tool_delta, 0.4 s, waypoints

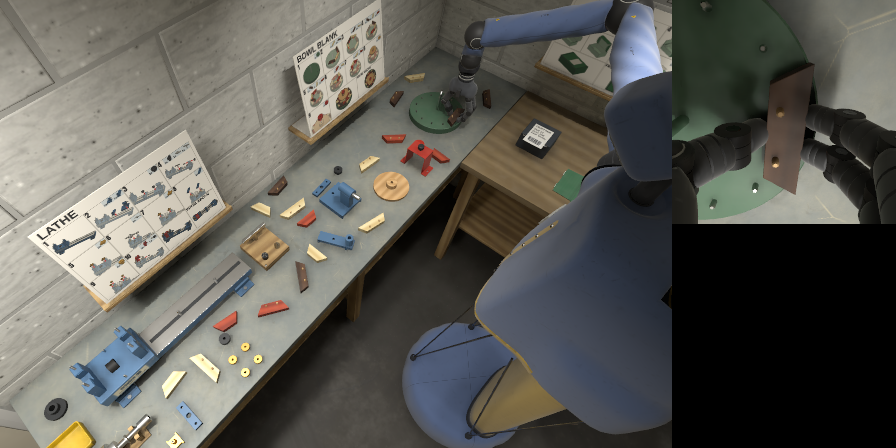R 498 1204 1306, 3 100 -2, 82 -3 -57, 24, tips 0 -23 175, 15 24 178, -15 23 177. Base. Camera 2106, 0 84 54, 100 0 0

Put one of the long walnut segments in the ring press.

R500501503500500500513t500492500i500506500m500507500
